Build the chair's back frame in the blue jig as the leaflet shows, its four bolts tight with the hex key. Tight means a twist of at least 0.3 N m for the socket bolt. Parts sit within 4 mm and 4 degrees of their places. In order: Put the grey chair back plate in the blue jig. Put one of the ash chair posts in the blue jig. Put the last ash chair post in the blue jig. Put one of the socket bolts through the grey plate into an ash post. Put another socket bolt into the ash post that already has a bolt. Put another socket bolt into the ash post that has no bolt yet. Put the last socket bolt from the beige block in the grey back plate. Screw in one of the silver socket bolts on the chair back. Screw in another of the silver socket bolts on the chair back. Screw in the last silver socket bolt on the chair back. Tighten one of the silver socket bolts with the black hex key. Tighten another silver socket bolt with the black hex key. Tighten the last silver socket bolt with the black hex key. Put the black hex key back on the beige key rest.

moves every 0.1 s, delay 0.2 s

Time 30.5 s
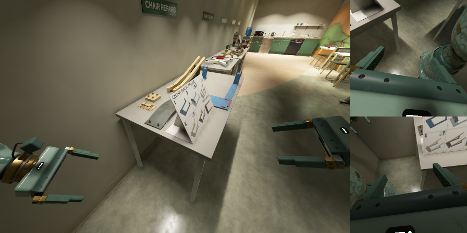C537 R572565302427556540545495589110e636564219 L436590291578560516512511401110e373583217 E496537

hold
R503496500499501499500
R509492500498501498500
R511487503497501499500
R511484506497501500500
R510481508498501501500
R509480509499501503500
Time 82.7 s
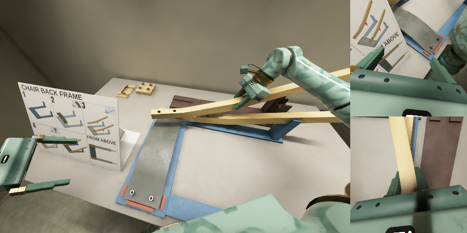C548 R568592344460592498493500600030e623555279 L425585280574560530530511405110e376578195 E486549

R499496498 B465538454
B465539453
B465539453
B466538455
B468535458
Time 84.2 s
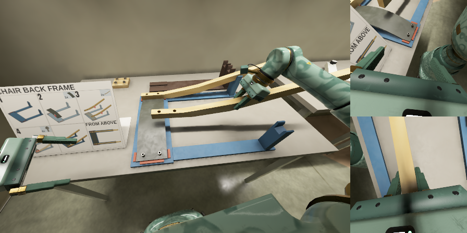C548 R568592344460592497493500600030e623555282 L425585280574560530530511405110e377578195 E486549

R493499476499497502500
R487500465499496503500
R481499458499496504500
R478501454498496503500
R479502455
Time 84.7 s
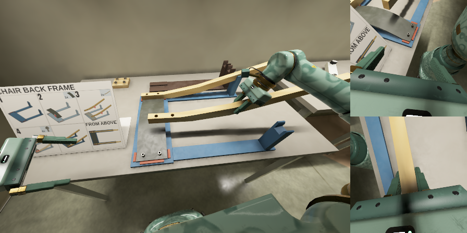C548 R563593331455589495490500599030e628552275 L425585280574560530530511405110e377578195 E486549

R482505460
R486506466500499499500
R490507475501499498500
R494508481501500497500
R496510484501501497500
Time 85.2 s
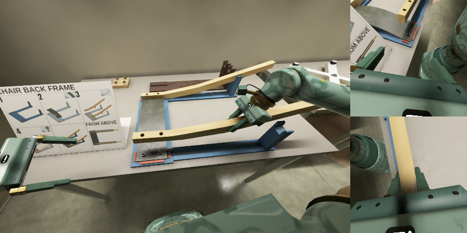C548 R554596313456589494488501599030e632545268 L425585280574560530530511405110e377578195 E486549

R497511486501502497500
R499506491
hold
hold
hold
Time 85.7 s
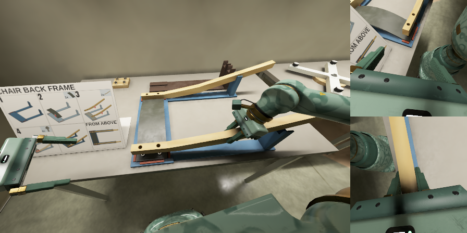C548 R552601307460591496490500599030e633544267 L425585280574560530530511405110e377578195 E486549

R500498499501500500500
hold
R500501499
R499506499
R498509499
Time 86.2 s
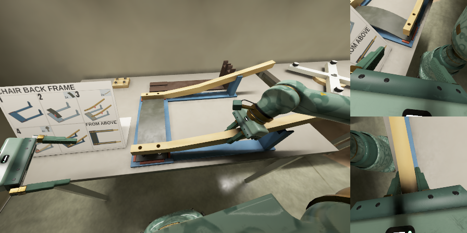C548 R552601307460592497490499600030e633544267 L425585280574560530530511405110e377578195 E486549

R499510499
R500509500
R500507499
R500506499500500500500
R500506500
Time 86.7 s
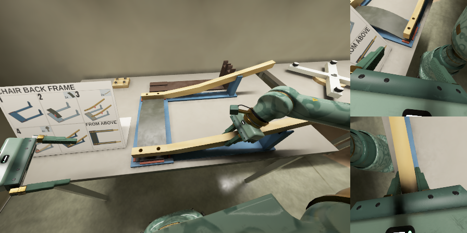C548 R552607307460592497490499599030e633547268 L425585280574560530530511405110e377578195 E486549

R500507500
R500507499
R499506499
hold
hold
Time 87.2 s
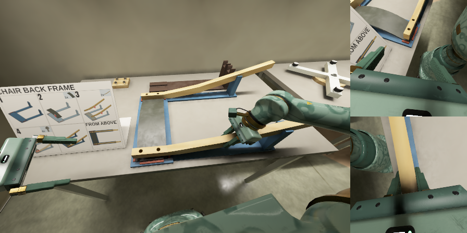C548 R552610307459591496489499599030e632548268 L425585280574560530530511405110e377578196 E486549

R499503499
R500500499500500498500
R500496499
R500493499501500498500
R500491499501500498500
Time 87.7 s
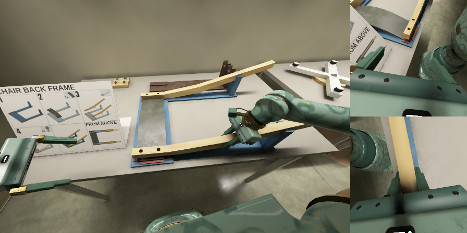C548 R552609307461592496490500599030e632548268 L425585280574560530530511405110e377578195 E486549

R500491499
R500494500
hold
hold
hold
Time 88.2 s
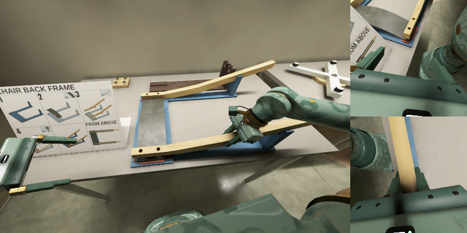C548 R552607307462592497490499599030e632548268 L425585280574560530530511405110e377578195 E486549

hold
R500498499
hold
R500498499
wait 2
R500501499500500499500
R501504500
R500505500
R501506499500500499500
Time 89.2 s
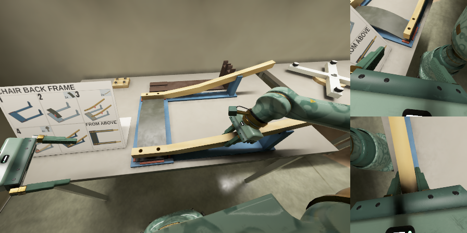C548 R552608307462593497490499599030e632549268 L425585280574560530530511405110e377578195 E486549

R500507499
R499507499
hold
hold
R499503499
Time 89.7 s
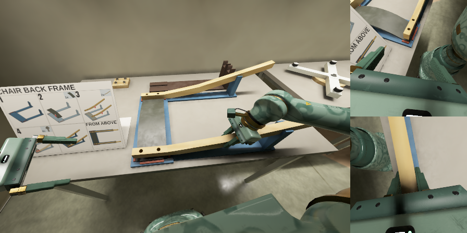C548 R552610307462593496490500599030e632550269 L425585280574560530530511405110e377578196 E486549

R499500499500500498500
R499496499
R499493499501500498500
R499491499501500498500
R500491499
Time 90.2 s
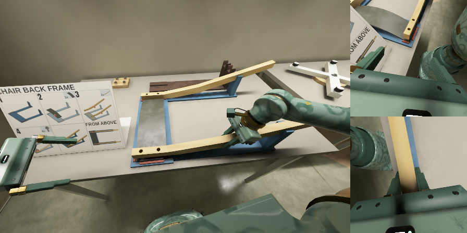C548 R552608307465593497490499599030e632550269 L425585280574560530530511405110e377578195 E486549

R500493500500500500500
hold
hold
hold
R500501499500500499500
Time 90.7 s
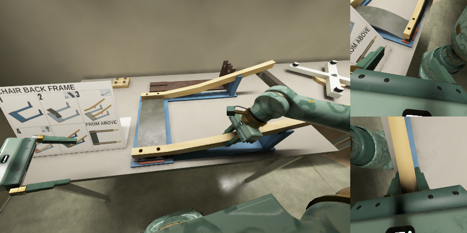C548 R552607307465594497490500599030e632550269 L425585280574560530530511405110e377578195 E486549

R500504499
R500506500
R501507500
R501507499
R500506499
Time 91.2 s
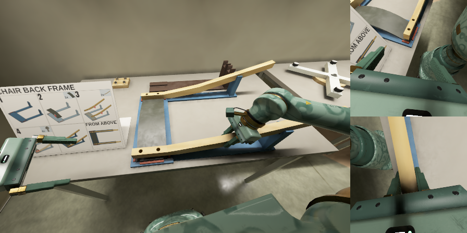C548 R552610307465593496489500599030e631551269 L425585280574560530530511405110e377578195 E486549

R500506499
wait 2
R500503499
R500500499500500498500
R500497499
R500493499500500498500
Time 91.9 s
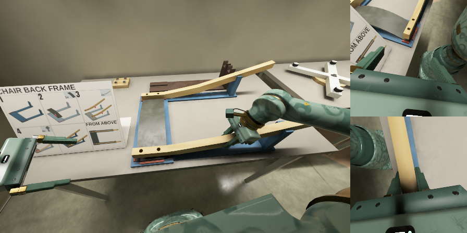C548 R552610307465594496490500599030e631551269 L425585280574560530530511405110e377578195 E486549

R500491499500500498500
R500491499
R500494500
hold
R500498500501500499500
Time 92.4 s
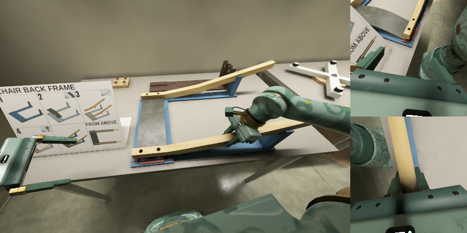C548 R552607307467594496489500599030e631551270 L425585280574560530530511405110e377578195 E486549

R500498499
R500498499500500500500
hold
R500501499500500499500
R500503499501500498500
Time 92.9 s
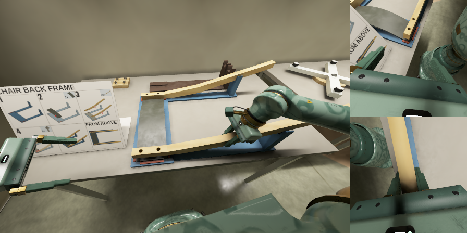C548 R552607307468595497490500599030e631551270 L425585280574560530530511405110e377578195 E486549

R500505500
R500507499
R500508499
R499507499
R499506499
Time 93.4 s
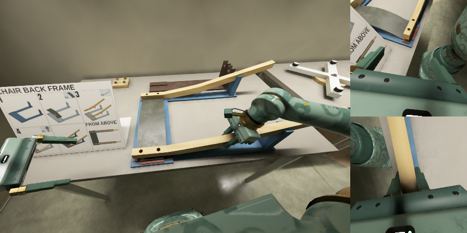C548 R552610307468595497489499599029e630552270 L425585280574560530530511405110e377578195 E486549

hold
hold
R499503499
R499500499
R499496499500500498500
R499493499
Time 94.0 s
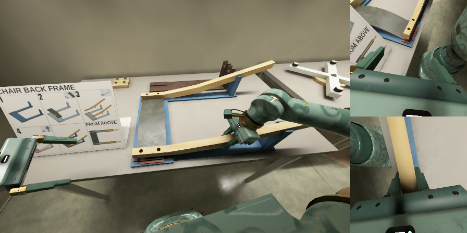C548 R553610307469595497490499599030e631552270 L425585280574560530530511405110e377578195 E486549

R500491499500500498500
R500491499
R500493500
hold
hold
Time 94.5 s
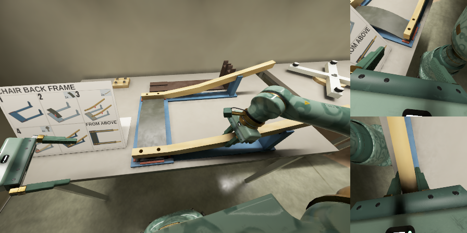C548 R552607306471596497489500599030e630553271 L425585280574560530530511405110e377578195 E486549

hold
R501501500500500499500
R502504500
R501506500
R500506500
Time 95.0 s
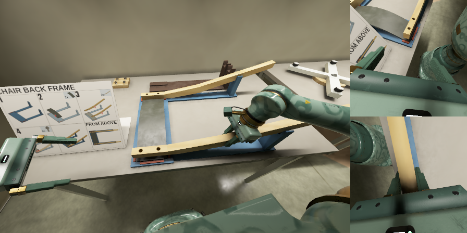C548 R553608307472596497490500599030e630553271 L425585280574560530530511405110e377578195 E486549

R500506499
R500506500
R500503500
hold
R500499499
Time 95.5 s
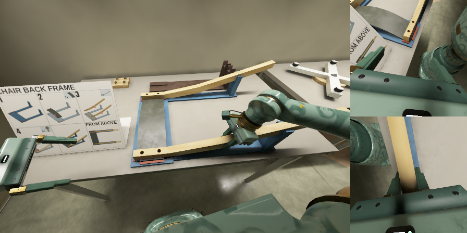C548 R553612307472596497490500599030e630555271 L425585280574560530530511405110e377578195 E486549

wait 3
R500501499500500500515
R500501499500500500509
hold
hold
R500499500500500500517
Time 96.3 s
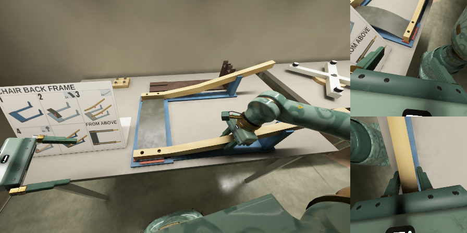C548 R553612307472596497490500599039e630555271 L425585280574560530530511405110e377578195 E486549

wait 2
R500500500
R500498500
R502487500
R503474500
R505463501
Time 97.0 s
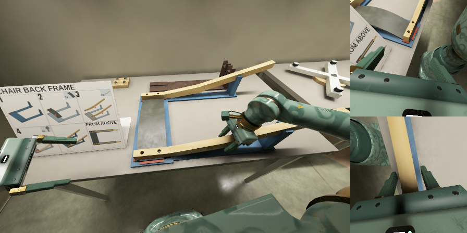C548 R553610307472596497490500599056e630554271 L425585280574560530530511405110e377578195 E486549

R505459503500501501500
R506463511501504503500
R506473519502506505496
R506481524503509505500
R506486529503511505492
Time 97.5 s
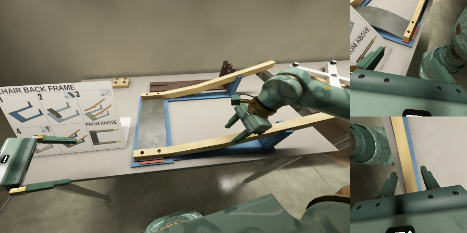C548 R556592311468595500495498600052e632545270 L425585280574560530530511405110e377578195 E486549

R508490542505517506500
R511493556507523507493
R513498563507526506500
R514502565508526506497
R514505559507523504500
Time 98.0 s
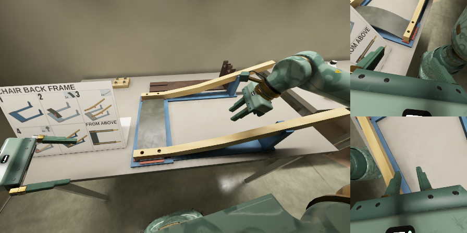C548 R561587336462590521528490595037e631548272 L425585280574560530530511405110e377578195 E486549

R513505550507520502500
R510504538506515501500
R508503529505511500500
R508502527504509499500
R508502526504508499500
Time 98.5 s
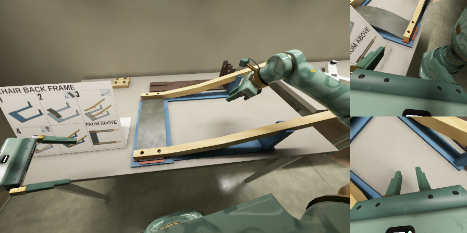C548 R567589360467585541557484580034e625557279 L425585280574560530530511405110e377578195 E486549

R505502516
R502500505
hold
hold
hold
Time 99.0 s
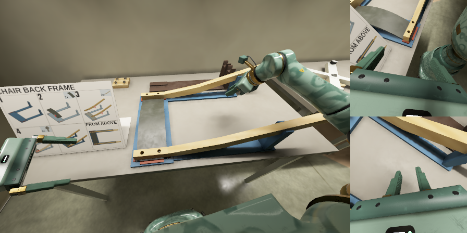C548 R569590367471584546563481575034e622559282 L425585280574560530530511405110e377578195 E486549

B501498505
B504495515
B508491526
B512488536
B515485546
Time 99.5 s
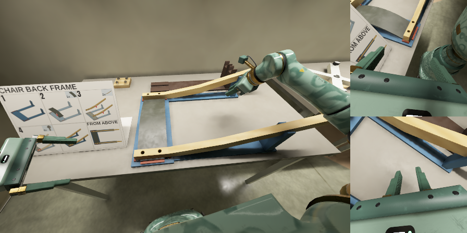C548 R569590367471584546563480575034e623559282 L425585280574560530530511405110e377578196 E486549

B518482554
B520479563
B522477570
B524475574
B527474579
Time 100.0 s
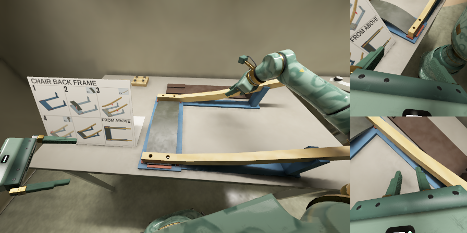C548 R569590367471584546563480575034e622559282 L425585280574560530530511405110e377578195 E486549

B527473581
B527473582
B527474581
B527474580
B524475574
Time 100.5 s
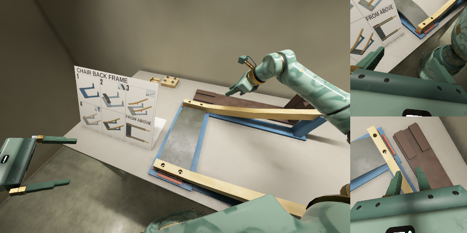C548 R569590367471584546563480575034e621559287 L425585280574560530530511405110e378578193 E486549

B523476570
B521479563
B518481556
B515484547
B512487538
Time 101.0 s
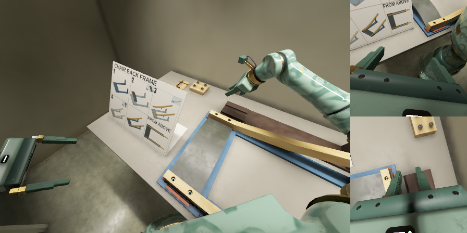C548 R569590367471584546563480575034e622559285 L425585280574560530530511405110e378578194 E486549

B508491527
B505495516
hold
hold
hold
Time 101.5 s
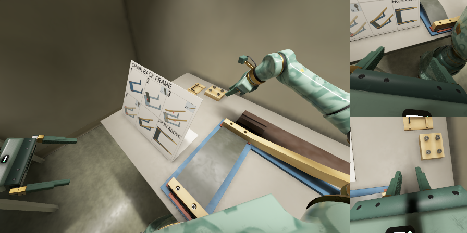C548 R569590367471584546563480575034e622559282 L425585280574560530530511405110e377578195 E486549

hold
hold
hold
R502503512502502502500
R503507526503505504500
R503510539505508506500
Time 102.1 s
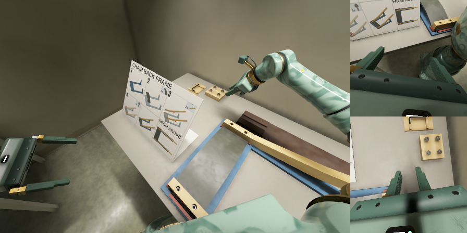C548 R569590367471584546563480575034e622560282 L425585280574560530530511405110e377578195 E486549

R502510548507510508500
R501510552507512510500
R500511552507513511500
R500513549508514512500
R500514547508514511500
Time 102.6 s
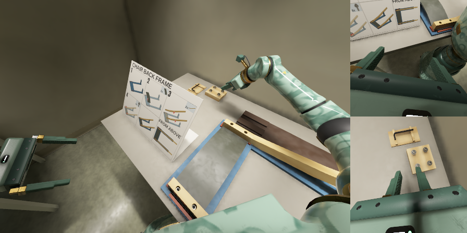C548 R571597393469574560578485560034e609569292 L425585280574560530530511405110e377578195 E486549

R500516542506514510500
R500518536505514510500
R500517527504512508500
R501514519503509505500
R501515516503508504500
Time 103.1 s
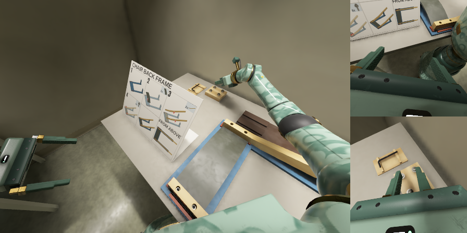C548 R571606413472562573592496539034e593575300 L425585280574560530530511405110e377578195 E486549

R501516514503508504500
R500512509501506503500
hold
hold
hold
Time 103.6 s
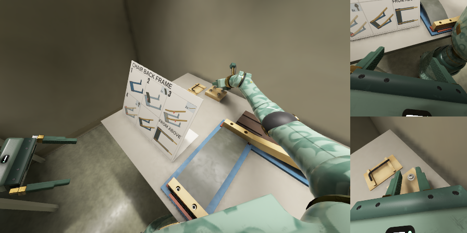C548 R571612419476559578596500529034e585575303 L425585280574560530530511405110e377578195 E486549

R500508501
R500516503501500500500
R499517504
R499514503
R499508502
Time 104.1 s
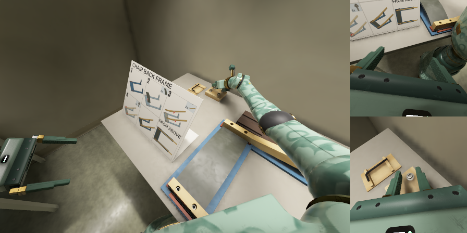C548 R571616419476558578596500529034e582575305 L425585280574560530530511405110e377578195 E486549

hold
hold
hold
hold
R500500499500500500476
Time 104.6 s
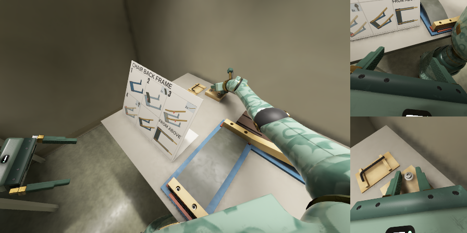C548 R571619420477558578596500529034e580574306 L425585280574560530530511405110e377578195 E486549

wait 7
R500499500
hold
hold
R500499500
hold
R500497500
R500490500
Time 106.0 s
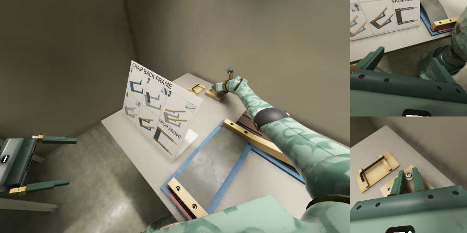C548 R571619420477558578596500529019e579574306 L425585280574560530530511405110e377578195 E486549

R501481499
R501473495500498502500
R502469490501496505500e520505490
R503470482501493509500
R505473473501491511500
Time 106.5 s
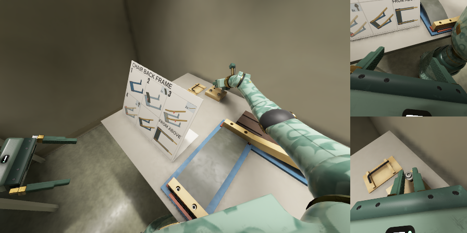C548 R571609419473557578595502531019e586575304 L425585280574560530530511405110e377578195 E486549

R506477466501491510500
R507481461501491508500
R507485456501491506500
R507488454501492505500
R507491452501493503500
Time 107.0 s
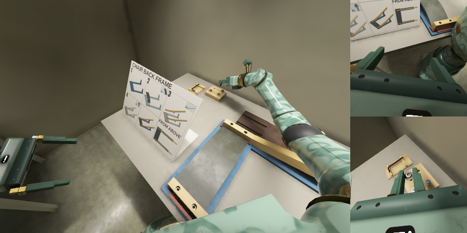C548 R574597398453549573587516546019e604580289 L425585280574560530530511405110e377578195 E486549

R508494452501494502500e528504461
R508496454501495501500e524503461
R507498457501495500500e521501463
R506500460500496499500e518498465
R506501462500498498500e515498466
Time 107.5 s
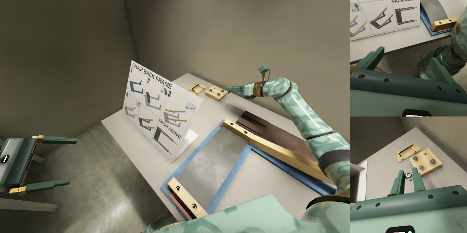C548 R578595375446547569583516554019e618582268 L425585280574560530530511405110e377578195 E486549

R506502463500499498500
R505503465500499498500
R505504467500499498500
R505504468500499497500
R505505466500500496500
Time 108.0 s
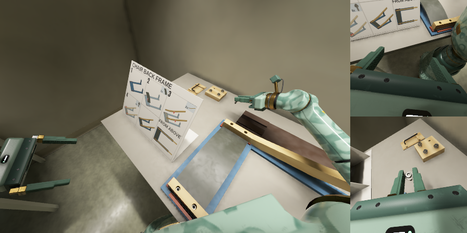C548 R580596358446549568582514555019e624581250 L425585280574560530530511405110e377578195 E486549

R505506465500501496500
R505508462500501495500
R505510459500502494500
R505512457500503493500
R505513457499504493500
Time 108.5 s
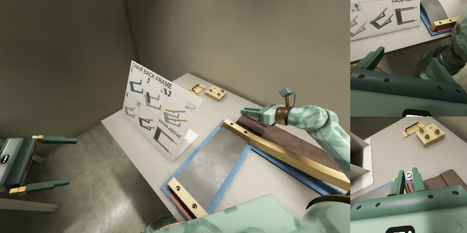C548 R582601336453554570585505553019e624582230 L425585280574560530530511405110e377578195 E486549

R504513466499503494500
R503512479499502496500
R502508491
hold
hold
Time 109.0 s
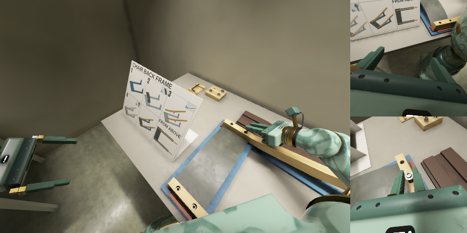C548 R584606324460558571587500550019e620582214 L425585280574560530530511405110e377578195 E486549

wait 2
R499504500499500502500
R497508500498500504500
R497510501498500504500
R499509500
R500507500
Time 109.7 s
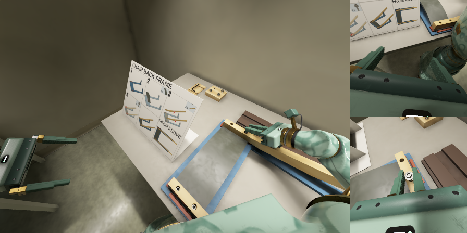C548 R583609324457558569587504550019e619583215 L425585280574560530530511405110e377578195 E486549

R500506499
R500506500
R500505500
R500503500
hold
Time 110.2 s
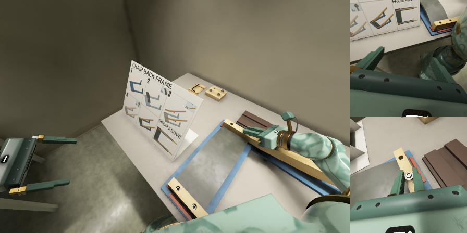C548 R583613324457558569587504550019e618584215 L425585280574560530530511405110e377578195 E486549

hold
R500500500500500500500
hold
hold
hold
R500500500500500500515
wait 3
